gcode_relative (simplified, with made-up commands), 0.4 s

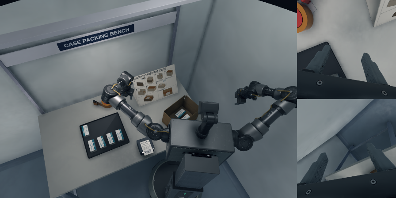R 525 -371 298, 38 0 -93, -93 0 -38, 80. L 502 525 208, 5 6 -100, -11 -99 -6, 64. Base. Camera -451 271 1649, 55 4 -83, 10 -100 2

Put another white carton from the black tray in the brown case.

T2 G91 G1 X-28.6 Y90.2 Z-13.0 A-1.3 B0.4 C7.5 S64.2
